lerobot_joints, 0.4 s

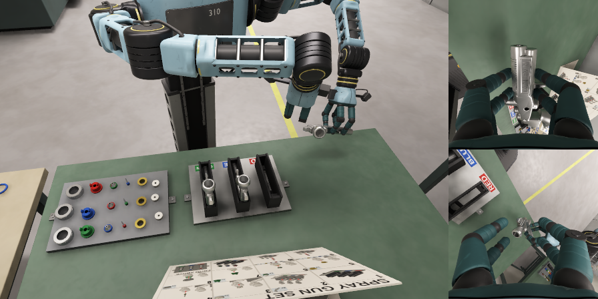R joints 103 -6 -94 57 -48 83 106, 425 156 274, -35 35 -87, -62 61 50, 47, tips 19 -31 131, 19 32 131, -19 32 131, -19 -32 131. L joints 67 99 -87 125 -91 39 4, 426 336 113, 44 -33 -84, 82 -22 52, 28, tips 19 22 130, 19 -22 131, -19 -22 131, -19 22 131. Torso joints 769. Base. Camera 830 -237 715, -59 26 -77, 40 92 1
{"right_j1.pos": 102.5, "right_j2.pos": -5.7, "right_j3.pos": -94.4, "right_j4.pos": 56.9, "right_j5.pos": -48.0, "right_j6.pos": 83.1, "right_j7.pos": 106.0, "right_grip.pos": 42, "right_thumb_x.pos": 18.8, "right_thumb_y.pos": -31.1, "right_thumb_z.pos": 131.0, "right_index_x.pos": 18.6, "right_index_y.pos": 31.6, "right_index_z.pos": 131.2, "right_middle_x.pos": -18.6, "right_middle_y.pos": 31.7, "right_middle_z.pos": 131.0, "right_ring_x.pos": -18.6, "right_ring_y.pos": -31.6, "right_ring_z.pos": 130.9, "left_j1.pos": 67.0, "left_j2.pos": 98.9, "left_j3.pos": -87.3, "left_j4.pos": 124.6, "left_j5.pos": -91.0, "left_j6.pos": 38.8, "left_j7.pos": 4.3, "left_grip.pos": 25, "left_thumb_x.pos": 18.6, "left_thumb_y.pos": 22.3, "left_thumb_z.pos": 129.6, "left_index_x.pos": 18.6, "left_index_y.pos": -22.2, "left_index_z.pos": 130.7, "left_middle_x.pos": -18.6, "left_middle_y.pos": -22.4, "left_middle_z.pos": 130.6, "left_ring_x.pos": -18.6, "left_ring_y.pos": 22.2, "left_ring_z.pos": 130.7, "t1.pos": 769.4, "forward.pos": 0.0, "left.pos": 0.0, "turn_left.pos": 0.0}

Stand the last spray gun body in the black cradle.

{"right_j1.pos": 102.5, "right_j2.pos": -5.7, "right_j3.pos": -94.4, "right_j4.pos": 56.9, "right_j5.pos": -48.1, "right_j6.pos": 83.0, "right_j7.pos": 106.0, "right_grip.pos": 41, "right_thumb_x.pos": 18.8, "right_thumb_y.pos": -31.6, "right_thumb_z.pos": 131.0, "right_index_x.pos": 18.6, "right_index_y.pos": 31.6, "right_index_z.pos": 131.1, "right_middle_x.pos": -18.6, "right_middle_y.pos": 31.4, "right_middle_z.pos": 131.0, "right_ring_x.pos": -18.6, "right_ring_y.pos": -31.7, "right_ring_z.pos": 130.9, "left_j1.pos": 76.3, "left_j2.pos": 103.9, "left_j3.pos": -104.1, "left_j4.pos": 130.9, "left_j5.pos": -61.7, "left_j6.pos": 16.0, "left_j7.pos": -36.1, "left_grip.pos": 12, "left_thumb_x.pos": 18.6, "left_thumb_y.pos": -6.7, "left_thumb_z.pos": 116.2, "left_index_x.pos": 18.6, "left_index_y.pos": 21.4, "left_index_z.pos": 102.9, "left_middle_x.pos": -18.6, "left_middle_y.pos": 21.5, "left_middle_z.pos": 102.0, "left_ring_x.pos": -18.6, "left_ring_y.pos": -22.6, "left_ring_z.pos": 101.3, "t1.pos": 769.6, "forward.pos": 0.1, "left.pos": 0.0, "turn_left.pos": 0.0}
